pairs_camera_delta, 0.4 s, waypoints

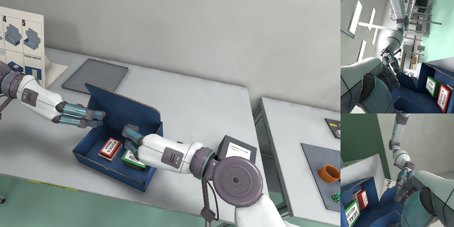R -62 69 490, -35 -19 92, -88 -28 -39, 57, tips 21 20 153, 30 97 155, 6 97 155. L -227 3 518, 63 18 75, -69 -31 65, 57, tips 21 -20 153, 30 -97 155, 5 -98 154. Base. Camera 599, 13 -66 -74

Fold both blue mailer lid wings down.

R: position x=-1 y=+3 z=+1 rotation rx=+1.0 ry=+0.1 rz=-0.2 grip=-2 thumb thumb_x=+2 thumb_y=+1 thumb_z=+0 middle middle_x=+0 middle_y=+0 middle_z=-1 | L: position x=-1 y=+3 z=+2 rotation rx=+0.8 ry=+0.3 rz=-0.1 grip=-1 thumb thumb_x=+2 thumb_y=-1 thumb_z=+0 index index_x=+0 index_y=+0 index_z=+0 middle middle_x=+0 middle_y=+0 middle_z=+0 | base forward=+0 left=+0 turn_left=+0.0
